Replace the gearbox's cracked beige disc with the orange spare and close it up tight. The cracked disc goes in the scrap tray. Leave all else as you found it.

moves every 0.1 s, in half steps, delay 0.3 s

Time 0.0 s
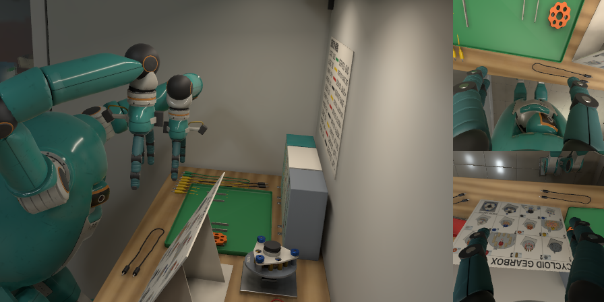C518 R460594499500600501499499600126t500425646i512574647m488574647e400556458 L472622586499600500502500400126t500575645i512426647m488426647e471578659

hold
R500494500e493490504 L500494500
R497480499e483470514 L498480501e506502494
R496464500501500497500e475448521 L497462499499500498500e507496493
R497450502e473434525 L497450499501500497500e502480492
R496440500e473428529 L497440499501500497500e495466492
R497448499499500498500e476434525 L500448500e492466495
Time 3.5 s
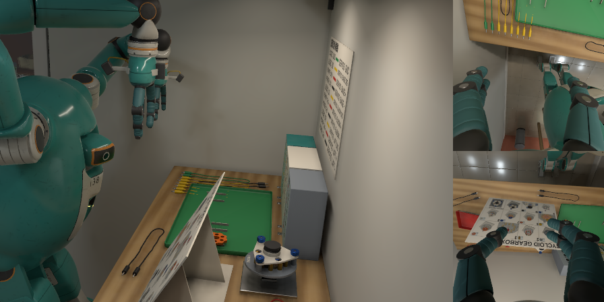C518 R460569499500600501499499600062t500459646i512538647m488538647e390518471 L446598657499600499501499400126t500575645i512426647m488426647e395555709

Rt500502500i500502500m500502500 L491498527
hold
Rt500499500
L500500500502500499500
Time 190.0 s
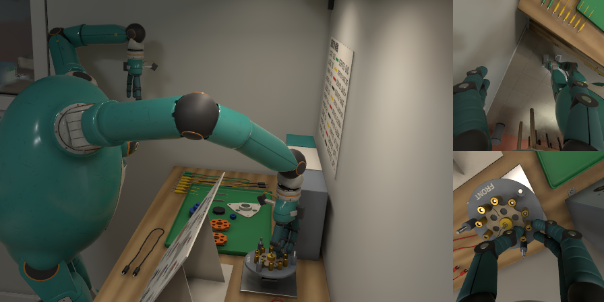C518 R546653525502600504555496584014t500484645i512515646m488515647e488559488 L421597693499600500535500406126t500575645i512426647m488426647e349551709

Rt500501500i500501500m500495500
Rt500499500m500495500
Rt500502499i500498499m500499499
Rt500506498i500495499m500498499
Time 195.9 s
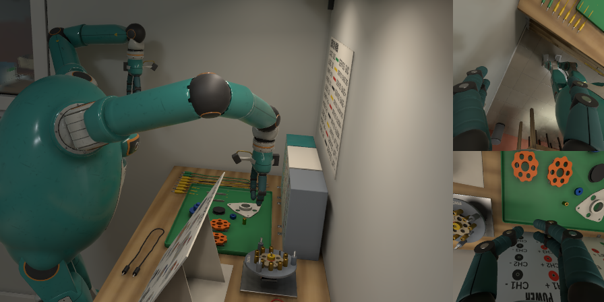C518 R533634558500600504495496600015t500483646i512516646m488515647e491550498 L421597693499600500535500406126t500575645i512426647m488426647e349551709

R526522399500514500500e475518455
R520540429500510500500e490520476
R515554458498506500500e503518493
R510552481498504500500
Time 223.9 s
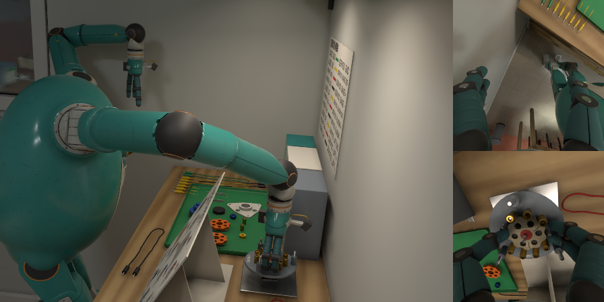C518 R539656517502600507475507403060t500461637i512538638m488538638e481566476 L421597693499600500535500406126t500575645i512426647m488426647e349551709

R500508500t500505494
Ri500495493m500495493
R500502500t500502499i500500501m500500501
Rt500501504i500499502m500498502
Rt500504504i500498502m500496502
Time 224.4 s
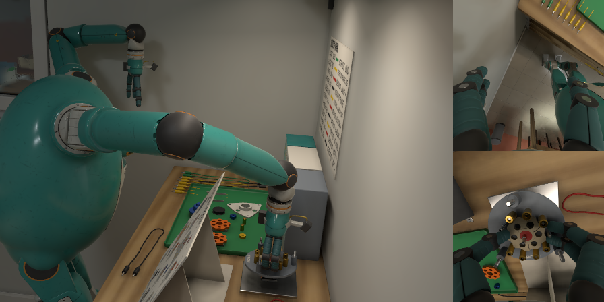C518 R539657517502600507475507403053t500464633i512533633m488535633e481566476 L421597693499600500535500406126t500575645i512426647m488426647e349551709

R500502500i500496500m500493500
Rt500505500m500494499
Rt500504498i500498498m500494497
hold
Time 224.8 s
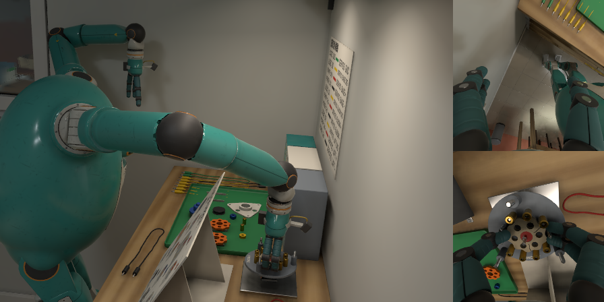C518 R539657518502600507475508403053t500464636i512532634m488535634e481566476 L421597693499600500535500406126t500575645i512426647m488426647e349551709

Rt500505497
R500502500
R500500500t500507498i500498499m500493498
R500498500
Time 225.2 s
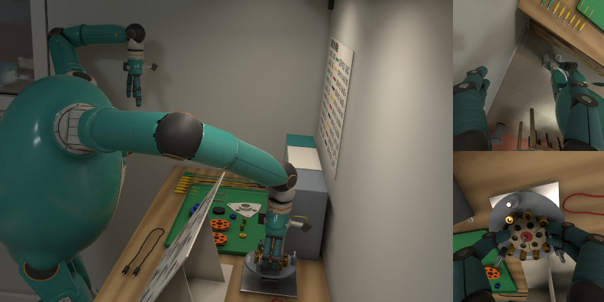C518 R539657518502600507475508403052t500464635i512531632m488535633e481566476 L421597693499600500535500406126t500575645i512426647m488426647e349551709

Re501492504
R500498500
R500496500t500507497i500498499
R500496500
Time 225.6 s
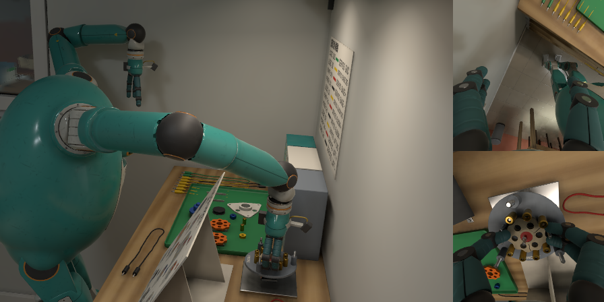C518 R539657517502600507475507403052t500464635i512531632m488535633e481566477 L421597693499600500535500406126t500575645i512426647m488426647e349551709

R500490500
R500480500
R500470500
R498452500
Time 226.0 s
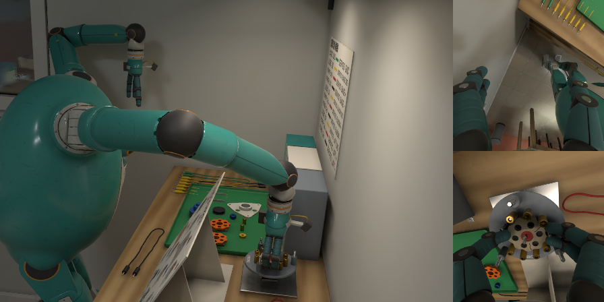C518 R539656518502600507475507403051t500464634i512531632m488534632e481565477 L421597693499600500535500406126t500575645i512426647m488426647e349551709

R500438500500504500500
R500440500500528500500
R498450500500554500500
R500466500500554500500
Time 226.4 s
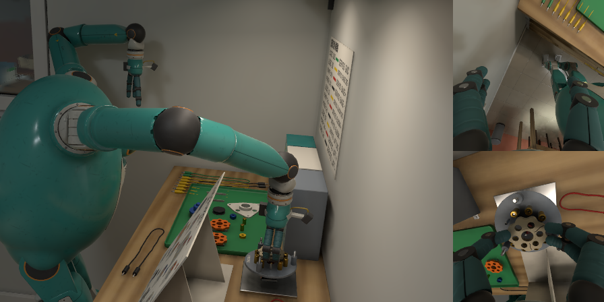C518 R539648518502600507475507404051t500464634i512531632m488534633e479562475 L421597693499600500535500406126t500575645i512426647m488426647e349551709

R500482500500540500500
R500494500500522502500
hold
R500502500500500500500
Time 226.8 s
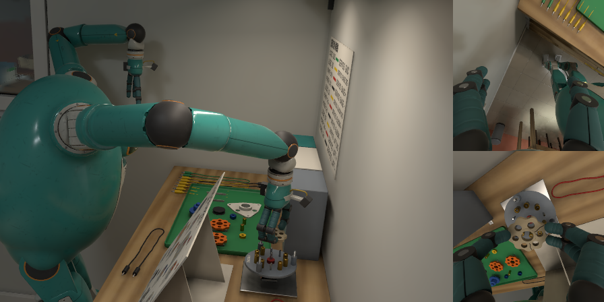C518 R539638518505600506444508417051t500464634i512531632m488534633e476560474 L421597693499600500535500406126t500575645i512426647m488426647e349551709

hold
hold
B499498499
B498495499
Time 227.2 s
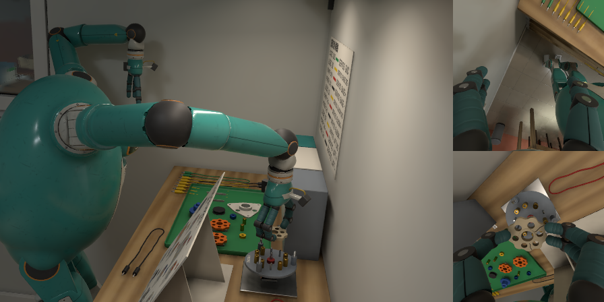C518 R539638518505600506440507421051t500464634i512531632m488534633e476560474 L421597693499600500535500406126t500575645i512426647m488426647e349551709

R500500498 B497492498
B496488496
B495485495
B493482494
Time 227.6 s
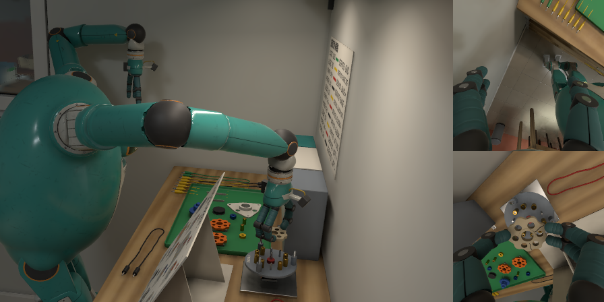C518 R539638515505600506439507421051t500464634i512531632m488534633e476560471 L421597692499600500534500406126t500575645i512426647m488426647e350551707

B492479494
B491475493
B490473492
B489471491
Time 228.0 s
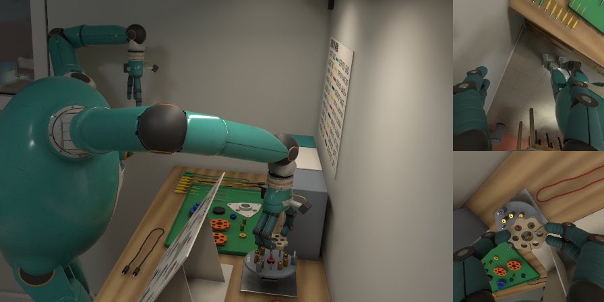C518 R538638505505600506438507422051t500464634i512531632m488534633e474560462 L423598683499600500533500406126t500575645i512426647m488426647e352551700

B489469490
B488467489
B487465489
B487463489
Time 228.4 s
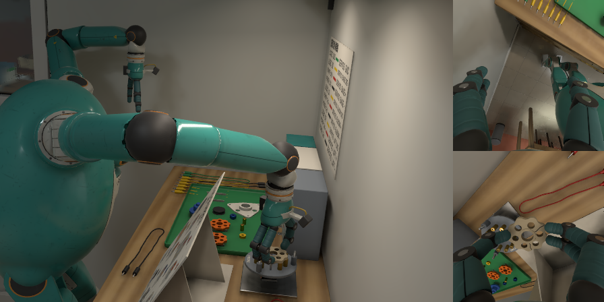C518 R535638487505600506436507424051t500464634i512531632m488534633e471560446 L426597668499600500530500405126t500575645i512426647m488426647e355551687

B487463489
B486462488
B486462488
Rt500508497m500495499 B486461488
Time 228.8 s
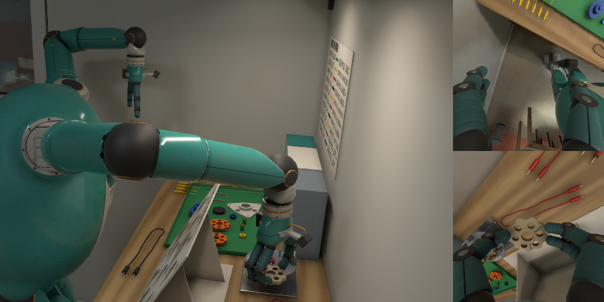C518 R532638465505600506433508426051t500464634i512531632m488534633e466560427 L428597650499600500527500404126t500575645i512426647m488426647e358551672

B486461488
B486462489
B486463489
B486464489
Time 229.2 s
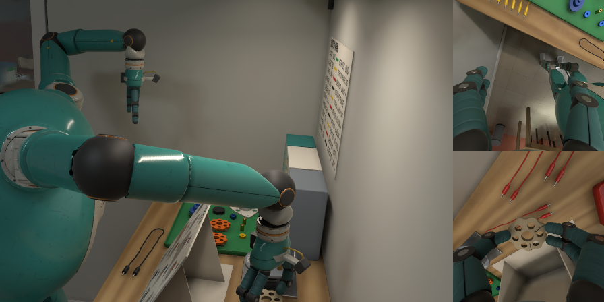C518 R527638442505600505431508428051t500464634i512532632m488534633e460560406 L431597631499600500523500403126t500575645i512426647m488426647e361551655

B487465489
B488467490
B489469490
B490471491
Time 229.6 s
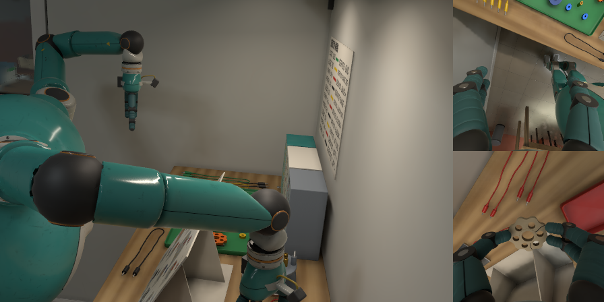C518 R522638421505600505428508431051t500465633i512532632m488535633e453560387 L432597613499600500520500402126t500575645i512426647m488426647e364551639

B490474492
B491477493
B492479494
B494482494
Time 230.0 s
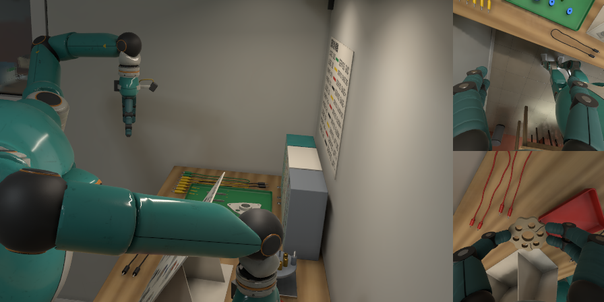C518 R518638404506600505426508433051t500465633i512532632m488535633e448560372 L433597598499600500517500402126t500575645i512426647m488426647e365551626

B495485495
B496489496
B497492498
B498496499
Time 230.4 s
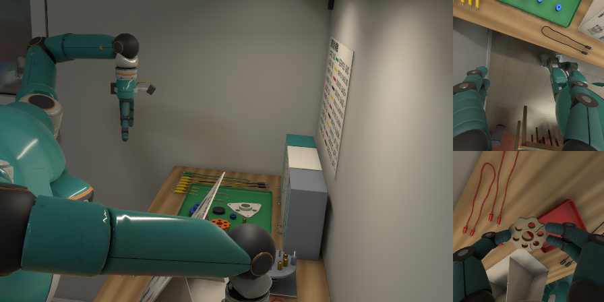C518 R514638393506600505425508434051t500465633i512532632m488535633e444560362 L433597588499600500516500401126t500575645i512426647m488426647e366551618

hold
hold
R480512505
R456528505499498503500
